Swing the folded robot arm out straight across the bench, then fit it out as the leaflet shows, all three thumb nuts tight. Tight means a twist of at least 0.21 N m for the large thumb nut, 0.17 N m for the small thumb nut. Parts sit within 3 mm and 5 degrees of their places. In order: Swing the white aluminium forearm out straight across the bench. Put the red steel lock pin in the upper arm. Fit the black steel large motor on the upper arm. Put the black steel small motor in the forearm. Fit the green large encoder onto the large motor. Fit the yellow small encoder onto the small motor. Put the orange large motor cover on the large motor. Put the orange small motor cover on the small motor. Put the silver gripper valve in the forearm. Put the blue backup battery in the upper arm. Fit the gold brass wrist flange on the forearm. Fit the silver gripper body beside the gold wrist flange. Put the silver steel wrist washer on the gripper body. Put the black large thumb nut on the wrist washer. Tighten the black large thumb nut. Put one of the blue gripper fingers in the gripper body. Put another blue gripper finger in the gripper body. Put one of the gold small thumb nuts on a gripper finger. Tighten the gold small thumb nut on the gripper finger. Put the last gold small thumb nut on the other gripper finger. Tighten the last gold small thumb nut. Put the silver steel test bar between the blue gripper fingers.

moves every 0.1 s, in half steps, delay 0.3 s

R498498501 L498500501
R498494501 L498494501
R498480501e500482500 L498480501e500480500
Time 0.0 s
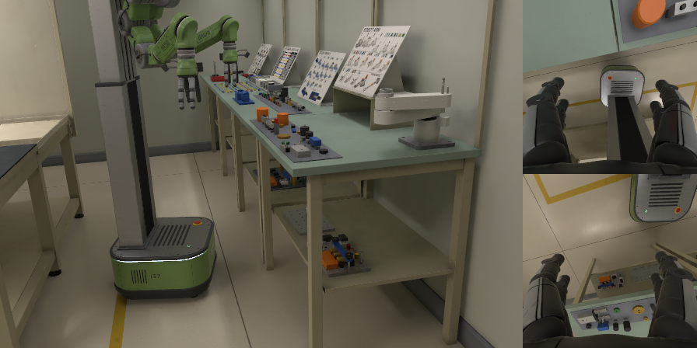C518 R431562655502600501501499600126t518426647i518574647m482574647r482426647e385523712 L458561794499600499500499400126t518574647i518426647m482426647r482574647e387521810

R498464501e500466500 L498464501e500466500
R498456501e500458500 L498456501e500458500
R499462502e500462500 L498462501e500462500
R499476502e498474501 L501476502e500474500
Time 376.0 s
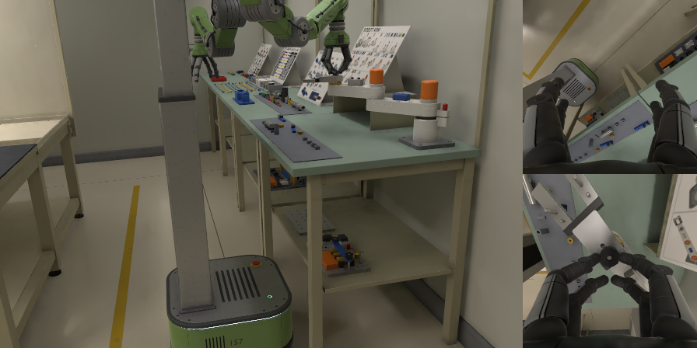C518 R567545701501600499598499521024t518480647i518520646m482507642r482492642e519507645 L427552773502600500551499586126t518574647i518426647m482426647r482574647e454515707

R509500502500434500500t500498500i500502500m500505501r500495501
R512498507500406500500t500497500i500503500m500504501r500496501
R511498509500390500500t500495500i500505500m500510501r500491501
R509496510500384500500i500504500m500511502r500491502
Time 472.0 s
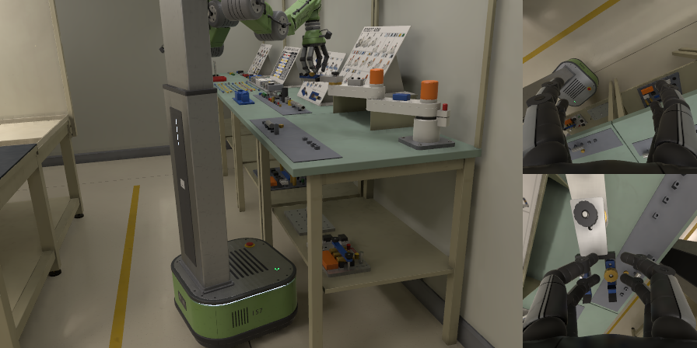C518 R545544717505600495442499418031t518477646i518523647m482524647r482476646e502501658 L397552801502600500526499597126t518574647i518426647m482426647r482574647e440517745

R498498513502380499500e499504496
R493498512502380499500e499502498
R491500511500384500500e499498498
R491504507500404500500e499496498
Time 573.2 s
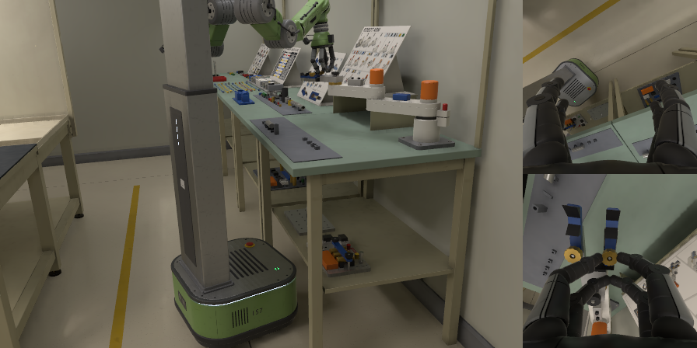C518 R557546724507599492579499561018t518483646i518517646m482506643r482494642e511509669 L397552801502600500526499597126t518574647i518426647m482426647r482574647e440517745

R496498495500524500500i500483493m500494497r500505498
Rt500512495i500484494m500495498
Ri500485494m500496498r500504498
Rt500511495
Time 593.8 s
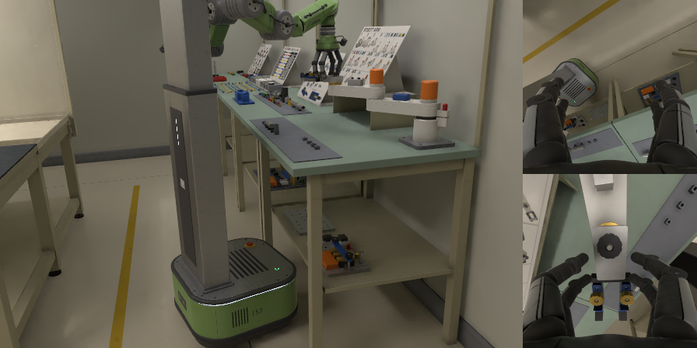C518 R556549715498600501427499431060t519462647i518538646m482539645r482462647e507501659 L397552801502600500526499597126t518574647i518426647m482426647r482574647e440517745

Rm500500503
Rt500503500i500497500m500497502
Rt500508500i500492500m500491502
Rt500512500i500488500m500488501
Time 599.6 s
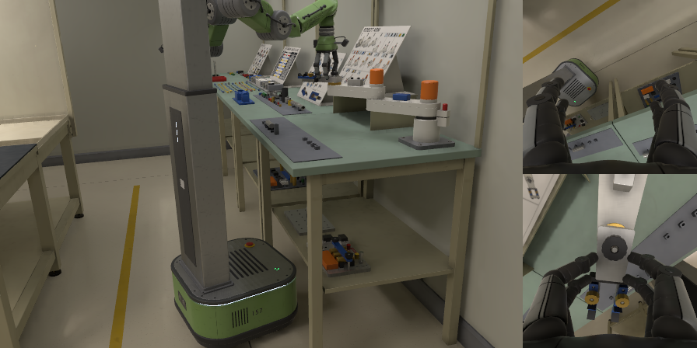C518 R555550712498600503447502415039t519477646i518532647m482527644r482463645e505501657 L396552800502600501526499597126t518574647i518426647m482426647r482574647e440517745

hold
R506514507
R509514508
hold
hold
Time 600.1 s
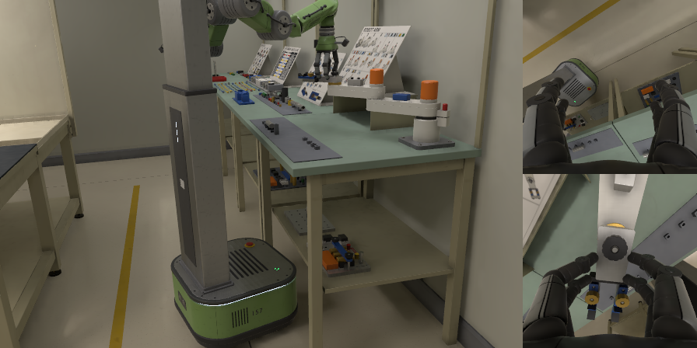C518 R555550713498600503447502416039t519477646i518532647m482527644r482463645e505501657 L396552800502600501526499597126t518574647i518426647m482426647r482574647e440517745

hold
R506514507
hold
R506514507
hold
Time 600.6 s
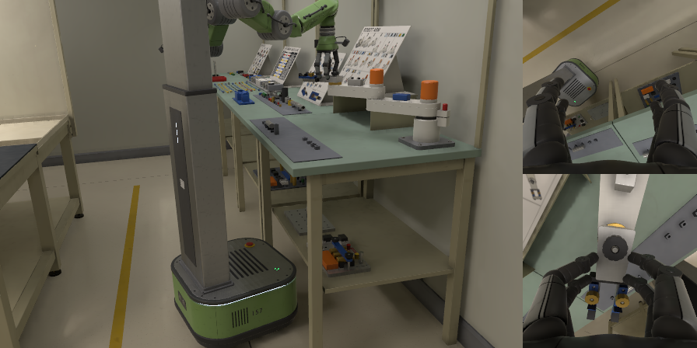C518 R556550713498600503446501416039t519477646i518533647m482528645r482463645e506501658 L396552800502600501526499597126t518574647i518426647m482426647r482574647e440517745

hold
R508514506
R509514508
R509514508
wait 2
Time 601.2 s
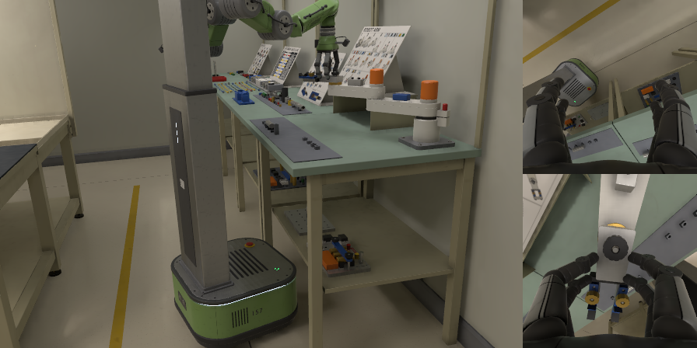C518 R556550714498600503446501416039t519478646i518533647m482528645r482464645e506501658 L396552800502600501526499597126t518574647i518426647m482426647r482574647e440517745

R509514508496492499500
R511514509496494499500
R510514507496494499500
hold
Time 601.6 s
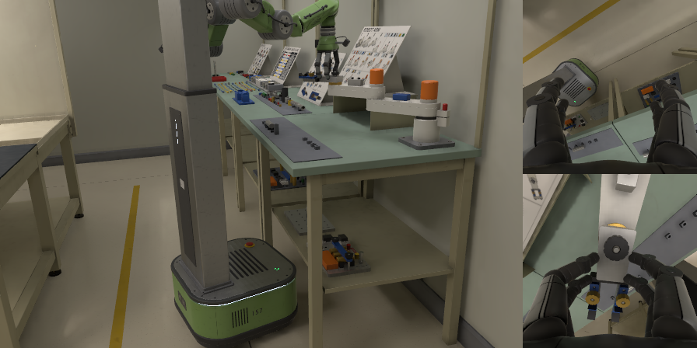C518 R556550714498600503446501416039t519478646i518534647m482529645r482464645e507501658 L396552800502600501526499597126t518574647i518426647m482426647r482574647e440517745

hold
R510514507496494499500
R510514507496496499500
hold
hold
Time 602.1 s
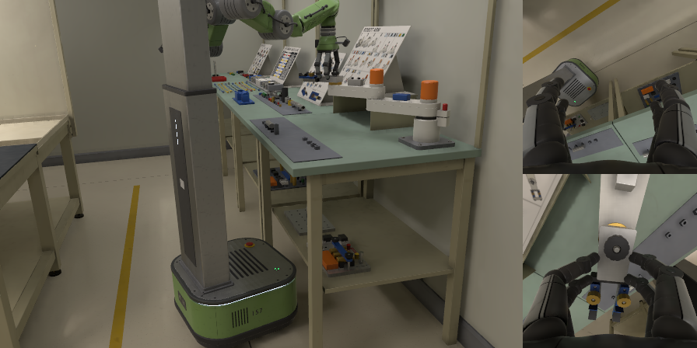C518 R556550714497600503445500417039t519479645i518534647m482530645r482465645e507501659 L396552800502600501526499597126t518574647i518426647m482426647r482574647e440517745

R510514507495496497500
hold
hold
R507510504496496499500t499519492i500460486m500470490r500532491
R504506501t500507498i500485498m500489498r500511499
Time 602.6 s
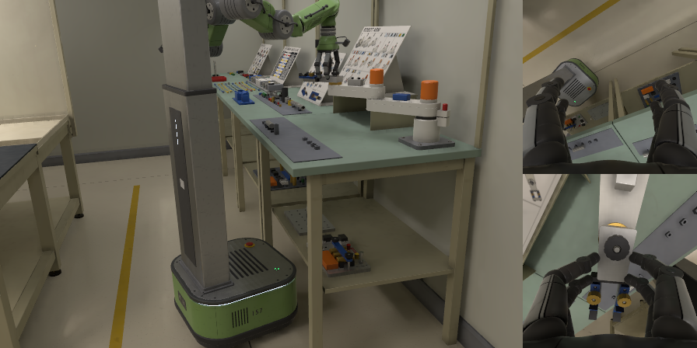C518 R556550714497600502444500417039t519479645i518535647m482530645r482465645e507501659 L396552800502600501526499597126t518574647i518426647m482426647r482574647e440517745

R502504499t500499500i500501500m500500501r500500501
R502504499i500501500m500501500r500499500
Rt500498500i500501500m500501500r500498500
R499504498t500498500i500501500m500501500r500496500
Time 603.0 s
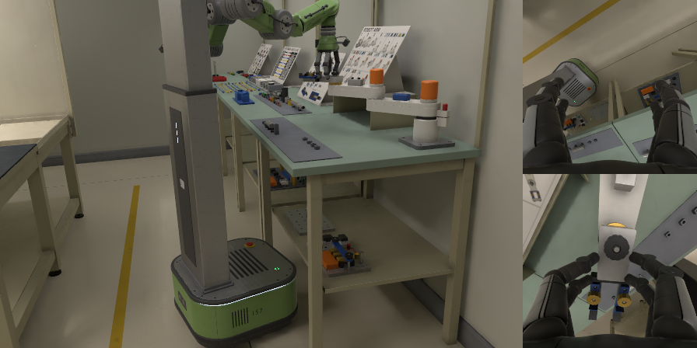C518 R556549714497600501444500417042t520478646i518536647m482531645r482465645e507500659 L396552801502600500526499597126t518574647i518426647m482426647r482574647e440517745

Rt500492500i500503500m500504500r500492501
Rt499486501i500507500m500509501r500487502
R501502498t499487501r500486502
Ri500502499m500504500r500492501
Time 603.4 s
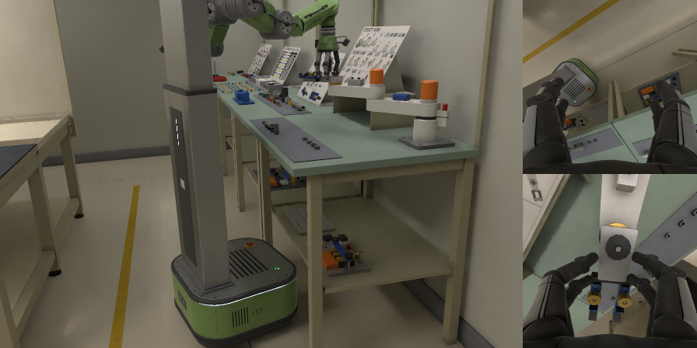C518 R556550714498600501445499416048t520475646i518539647m482534646r482463644e507500659 L396552801502600500526499597126t518574647i518426647m482426647r482574647e440517745

R499496498t500495500m500501500r500498500
R499480496t500491500i500504500m500505500r500496500
R499462496t500486500i500511500m500511500r500491500
R493452498i500510500r500492500
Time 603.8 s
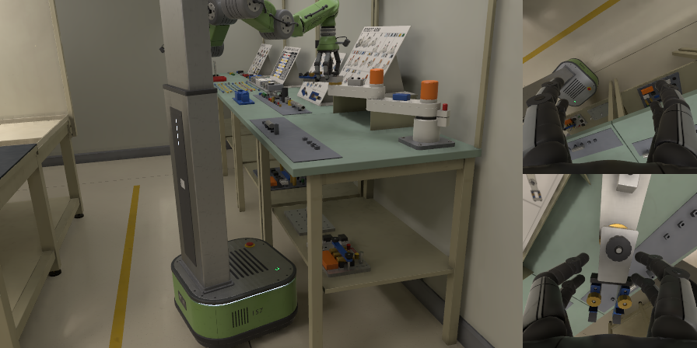C518 R557550714498600500445499416065t519462647i518543647m482541646r482451646e507500659 L397552801501600500526499597126t518574647i518426647m482426647r482574647e440517745

R482450503500498500500i500505500m500507500r500496500e497486503
R453462511500490500500r500501500e487500498
R424480519500480500500r500503500e474504491
R401498524500470500500r500504500
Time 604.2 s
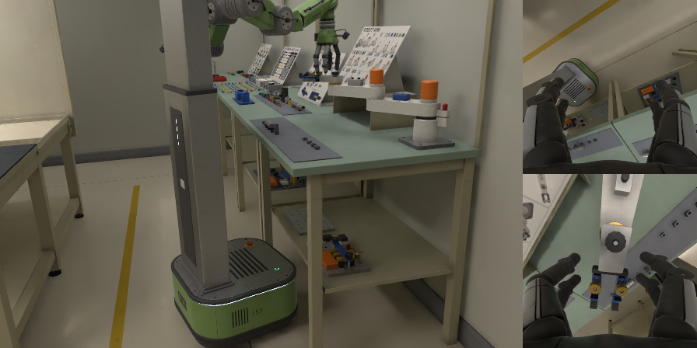C518 R555540714498600500446499416088t519449647i518552647m482551646r482444646e507497659 L397552801501600500526499597126t518574647i518426647m482426647r482574647e440517745

R387512528501464502500
R383530527499460502500
R389546525499456502500
R402568522501458502500
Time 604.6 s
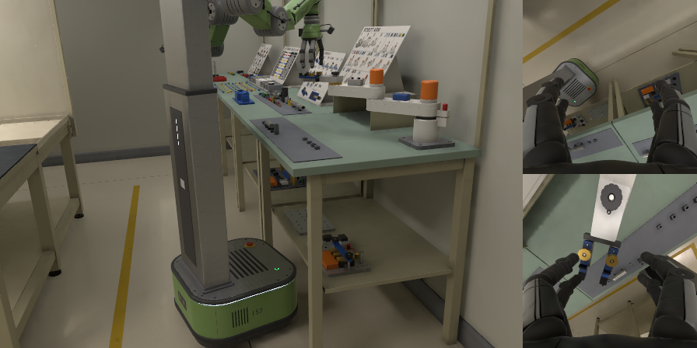C518 R536539720499600500464500407088t519448647i518552647m482552647r482447646e500498656 L397552801501600500526499597126t518574647i518426647m482426647r482574647e440517745

R414586518502460501500
R425598515502464501500
R433604513501468502500
R440610509501474504500
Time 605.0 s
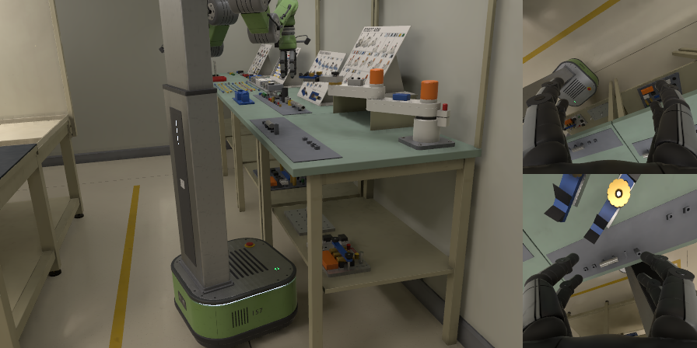C518 R514552724499600499493499400088t519448647i518552647m482552647r482448646e496505653 L396552801502600500526499597126t518574647i518426647m482426647r482574647e440517745

R445610505503478503500
R451598504504482501500
R459580503502486501500
R469560501502492501500
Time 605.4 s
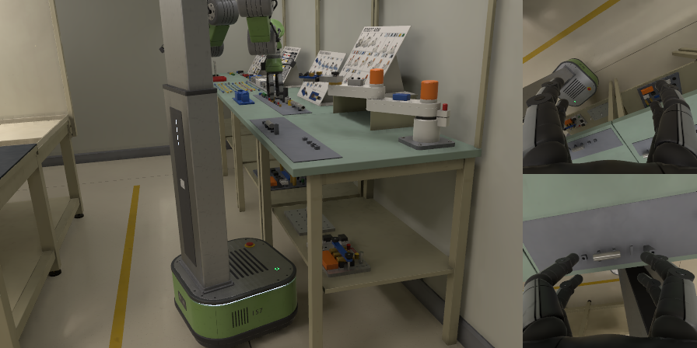C518 R501575726498600497514498401088t519448647i518552647m482552647r482448646e495514652 L396552801502600500526499597126t518574647i518426647m482426647r482574647e440517745

R479542498
R489522497
hold
hold
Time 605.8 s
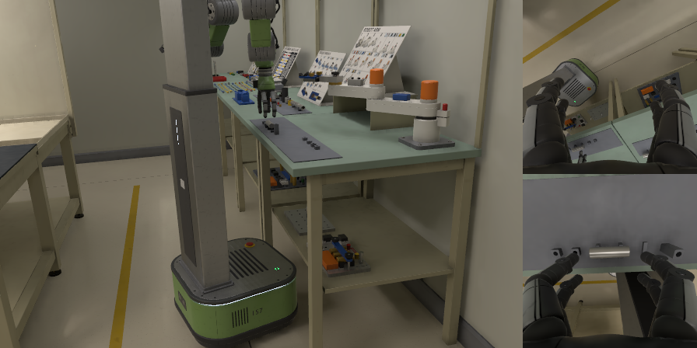C518 R494589727499600498521498402088t519448647i518552647m482552647r482448646e494518652 L396552801502600500526499597126t518574647i518426647m482426647r482574647e440517745

hold
R500500500
R499502498
R497514497500498500500
R496526495
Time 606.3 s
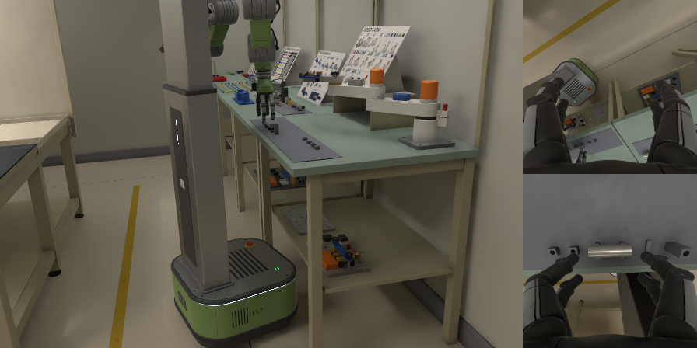C518 R494589727498600499520499402088t519448647i518552647m482552647r482448646e494518651 L396552801502600500526499597126t518574647i518426647m482426647r482574647e440517745

R499532496500498500500
R499532496
R499526498
R499518498
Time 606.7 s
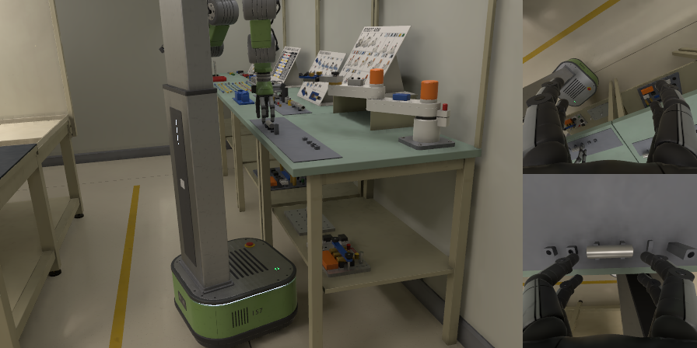C518 R493593726498600498521499402088t519448647i518552647m482552647r482448646e494519652 L396552801502600500526499597126t518574647i518426647m482426647r482574647e440517745

R501510498
hold
hold
hold
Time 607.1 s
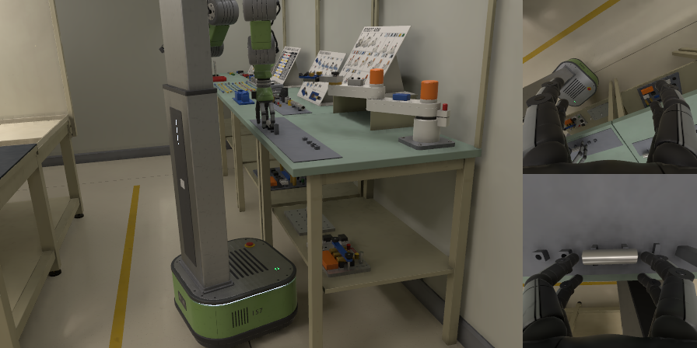C518 R493598726498600498522499402088t519448647i518552647m482552647r482448646e494520652 L396552801502600500526499597126t518574647i518426647m482426647r482574647e440517745

Rt500505500i500495500m500494500r500506500
Rt500510500i500490500m500489500r500511500
Rt500511500i500489500m500488500r500512500
Rt500508500i500489500m500488500r500512500
Rt500495500i500499500m500498500r500502500
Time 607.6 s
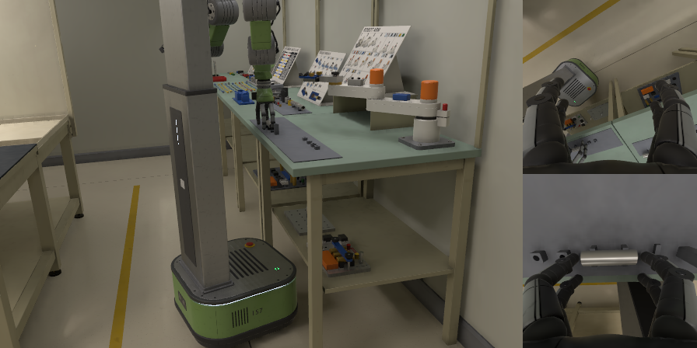C518 R493598726498600498522499402084t519450647i518550647m482550647r482450646e494520652 L396552801502600500526499597126t518574647i518426647m482426647r482574647e440517745

Rt500504500i500485499m500488499r500512499
Rt500516498i500471495m500476495r500525495
Rt500526496i500461490m500466490r500535490
Ri500464490r500526491
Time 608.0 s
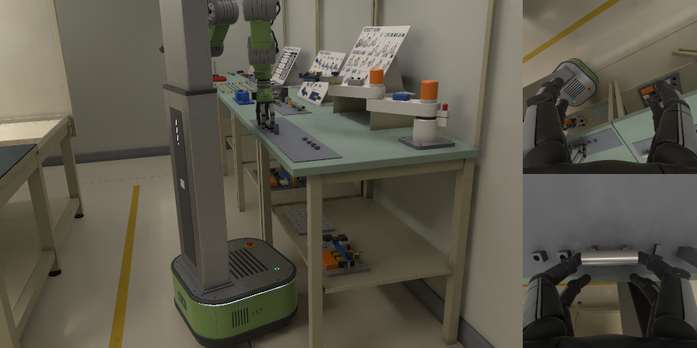C518 R493599726498600498522499402074t519454647i518544647m482539647r482461647e494520652 L396552801502600500526499597126t518574647i518426647m482426647r482574647e440517745

Rt500533493i500457487m500479492r500520492
Ri500457486m500490497r500509497
Rm500494499r500506499
R499498498
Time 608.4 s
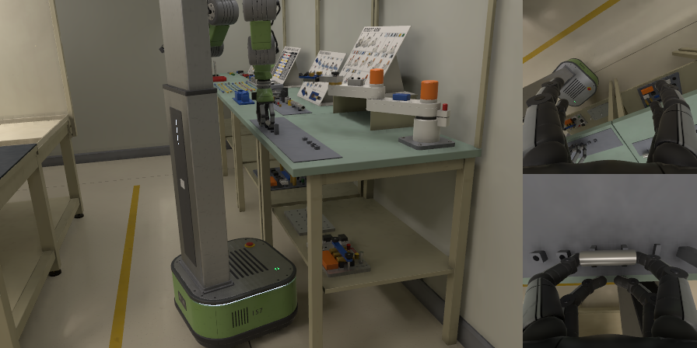C518 R493599726498600498522499402070t519455647i518541647m482507638r482493638e494520652 L396552801502600500526499597126t518574647i518426647m482426647r482574647e440517745

R499492498t500531494i500458488m500496499r500504499
R500480500t500530494i500460488m500497499
R500466500t500529495i500461489m500498499r500502499
R501454498t500528495i500462490
R502450499t500527495i500463490m500499499r500501499
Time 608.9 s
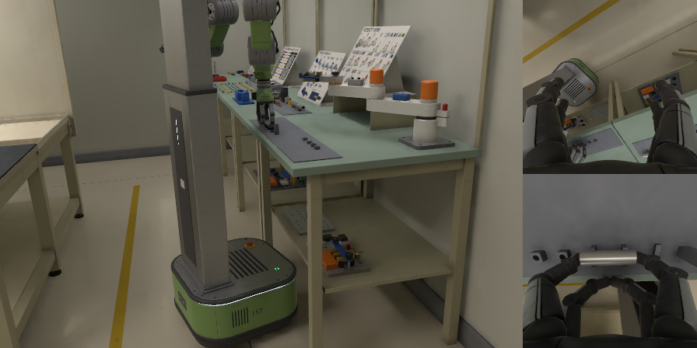C518 R493598726498600498522499402069t519456647i518541647m482506639r482494639e494520652 L396552801502600500526499597126t518574647i518426647m482426647r482574647e440517745

R499458498
R500472500
R499490498500500500500t500528494i500462489m500498499r500502499
hold
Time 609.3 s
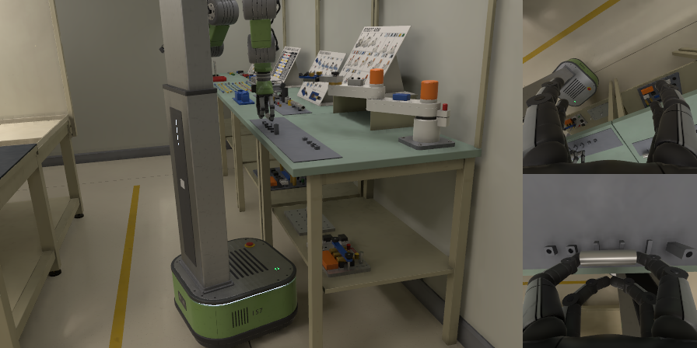C518 R493589726498600499522499402069t519455647i518541647m482507640r482493639e494518651 L396552801502600500526499597126t518574647i518426647m482426647r482574647e440517745

hold
hold
R511480503500506500500
R523458508500516500500
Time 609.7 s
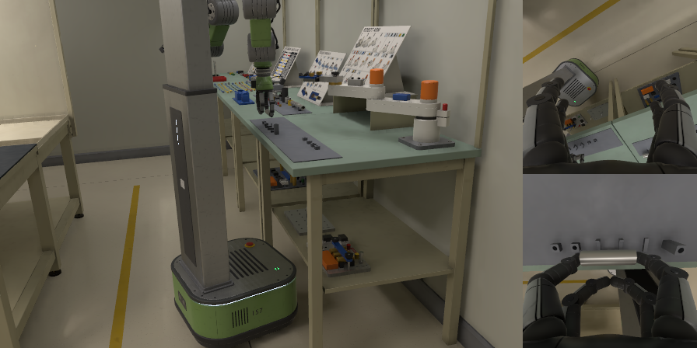C518 R493587726498600499522499402069t519456646i518541647m482507639r482493639e494518651 L396552801502600500526499597126t518574647i518426647m482426647r482574647e440517745

R538434516500528500500
R550418523500538500500t499527496i500462490m500499500r500501500
R560404529499548498500
R563400532499552498500e514462548
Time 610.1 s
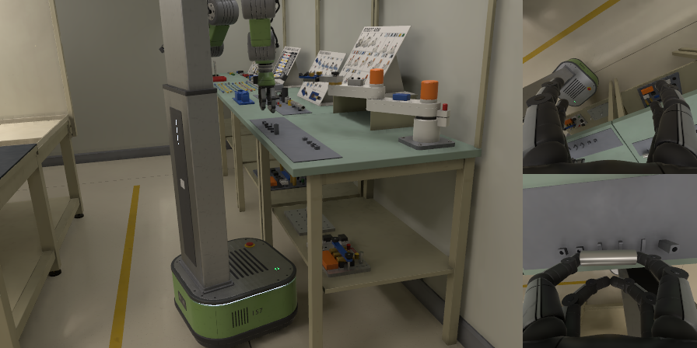C518 R498579728498600499511499401069t519456646i518541647m482507639r482493639e494516652 L396552801502600500526499597126t518574647i518426647m482426647r482574647e440517745

R563404532500552500500
R560412529500548500500
R552428521498540499500
R543444513498532499500
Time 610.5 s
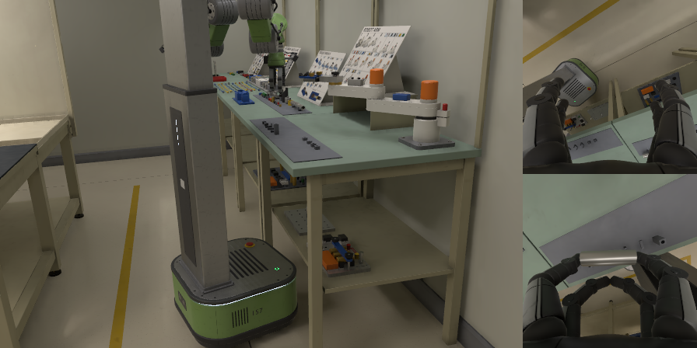C518 R510559736497600500475500403069t518456647i518541647m482507640r482493640e497509661 L397552801502600500526499597126t518574647i518426647m482426647r482574647e440517745

R540456507499528498500
R537462504500524500500
R536468496500522500500
R540474488499522498500
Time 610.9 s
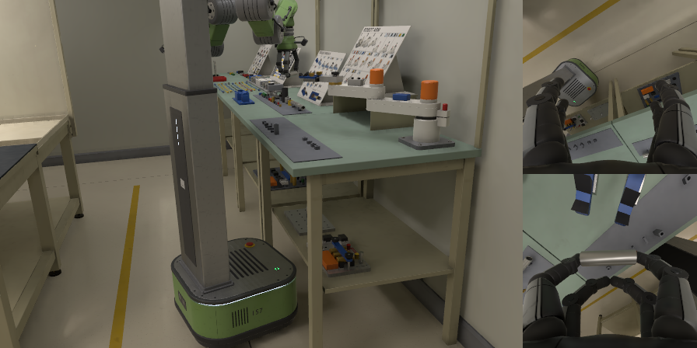C518 R520546740498600500451499413069t518456647i518541647m482507640r482493640e501503668 L397552801502600500526499597126t518574647i518426647m482426647r482574647e440517745

R542486480499520498500
R538496474500518500500
R534506472
R528508473499504498500
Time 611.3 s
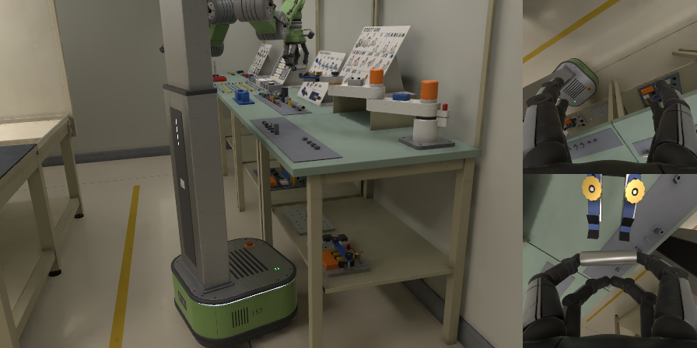C518 R529541738498600501437499422069t518456647i518541647m482507640r482493640e503501669 L397552801502600500526499597126t518574647i518426647m482426647r482574647e440517745

R515506481499502498500
hold
hold
hold
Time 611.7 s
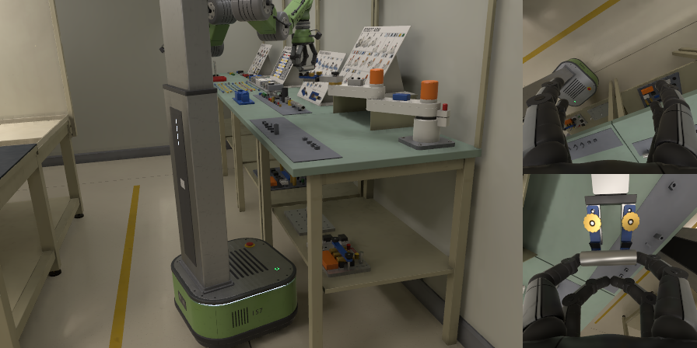C518 R535543734498600501433499426069t518456647i518541647m482507640r482493640e504502667 L397552801502600500526499597126t518574647i518426647m482426647r482574647e440517745

R495502497
R493504498
R495506497
R499506496
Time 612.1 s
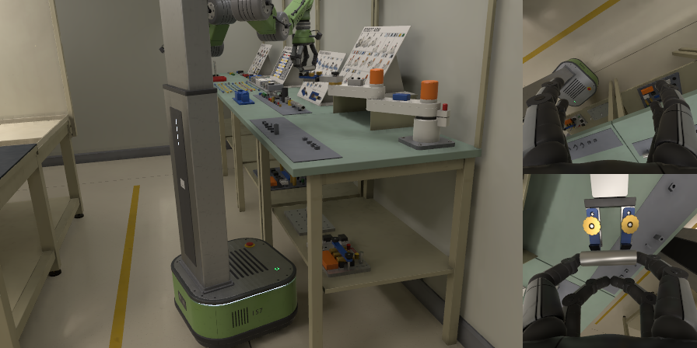C518 R534543734498600501433499426069t518456647i518541647m482507640r482493640e504502666 L397552801502600500526499597126t518574647i518426647m482426647r482574647e440517745

R499508496
R499508496
R499506498
R499506498t501527495i499462490m500498499r500502499
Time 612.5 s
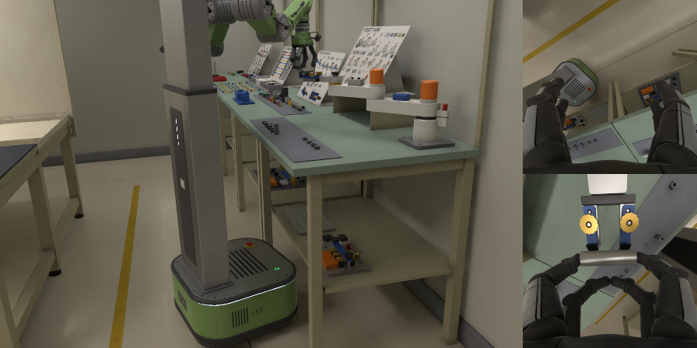C518 R534545734498600501433499426069t518456647i518541647m482507640r482493640e504503666 L397552801502600500526499597126t518574647i518426647m482426647r482574647e440517745

Ri499462490
Ri499462490
Ri499462490
Ri499462490
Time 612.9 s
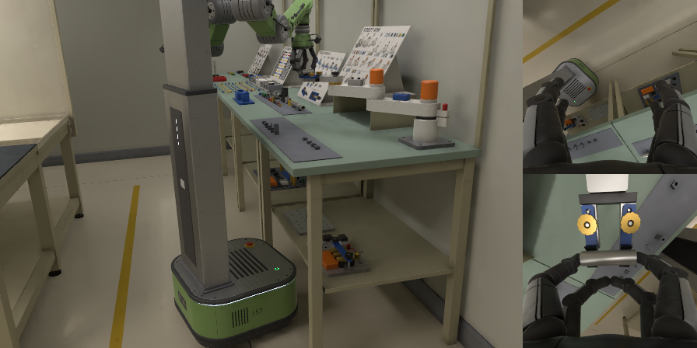C518 R534547734498600501433499426069t519456647i518541647m482507640r482493640e504504666 L397552801502600500526499597126t518574647i518426647m482426647r482574647e440517745

R499500498t500521497i499471494
Rt500507500i500490499m500499500r500501500
Rt500499500i500501500m500501500r500499500
Rt500499500i500501500
Rt500498500i500501500m500502500r500498500
Rt500498500i500502500m500503500r500497500
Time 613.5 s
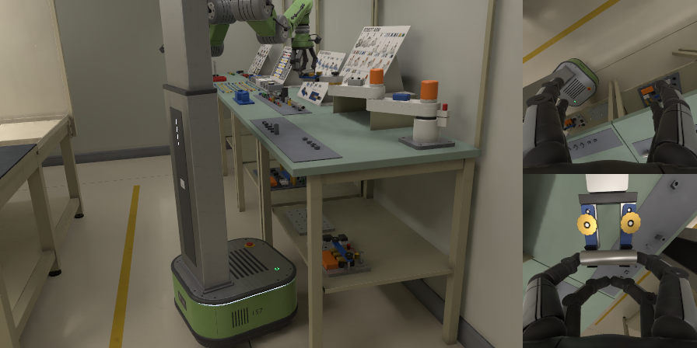C518 R534547734498600500433499426072t519455647i518542647m482507640r482493640e504504666 L397552801502600500526499597126t518574647i518426647m482426647r482574647e440517745

Rt500495500i500505500m500510502r500490502
Rt500490500i500511500m500525505r500475505
Rt499490500i500511500m500533506r500467506
Rt499495500i500506500m500532505r500469505
Rt499500500i500500499m500521502r500479502
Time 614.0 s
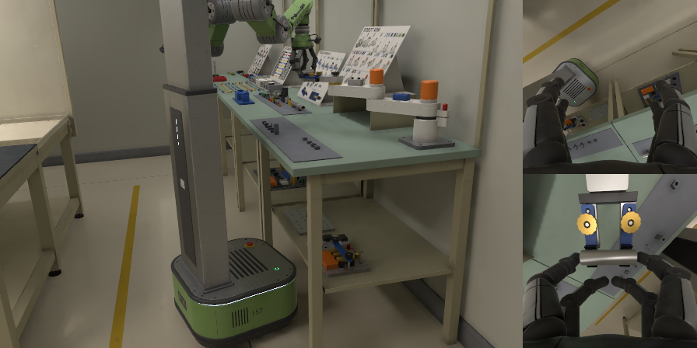C518 R534547734498600500433499426080t519450647i518546647m482513641r482487641e504504666 L397552801502600500526499597126t518574647i518426647m482426647r482574647e440517745

Rt500503500i500497500m500511500r500489500
Rt500504500i500497500m500505500r500495500
Rt500505500i500498500
R501496496t500504500
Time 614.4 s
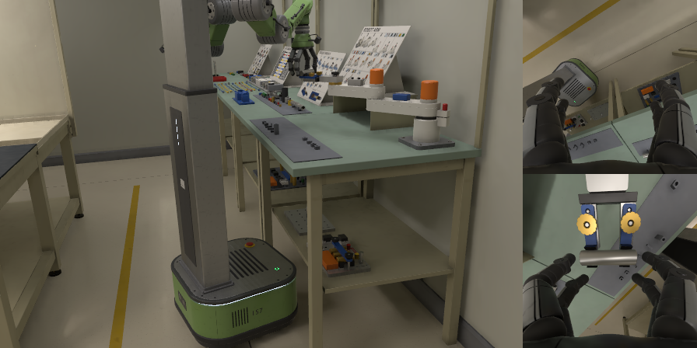C518 R534547734498600501433499426094t518444647i518553646m482547647r482453647e504504666 L397552801502600500526499597126t518574647i518426647m482426647r482574647e440517745

R501486496r500499500
R499474496
R498466492
R498462484
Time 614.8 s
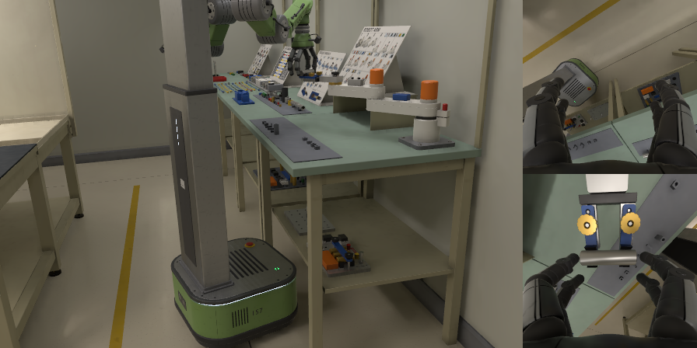C518 R534546733498600501433499426086t518449647i518551646m482550647r482450647e504504666 L397552801502600500526499597126t518574647i518426647m482426647r482574647e440517745

R495466466
R492474448
R490484436
R489494432
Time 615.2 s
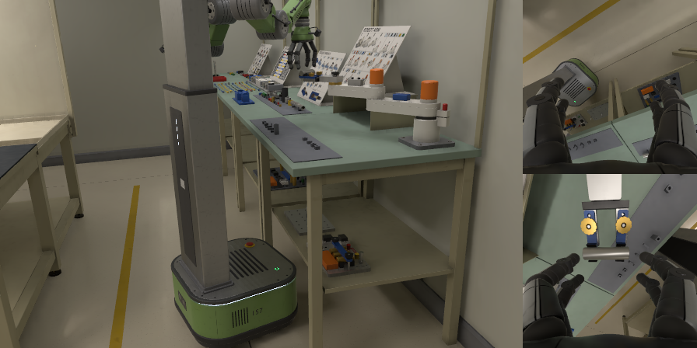C518 R533538730498600501433500426086t518449647i518551646m482550647r482450647e503500664 L397552801502600500526499597126t518574647i518426647m482426647r482574647e440517745

R489504424
R489512416
R490526405
R494540398
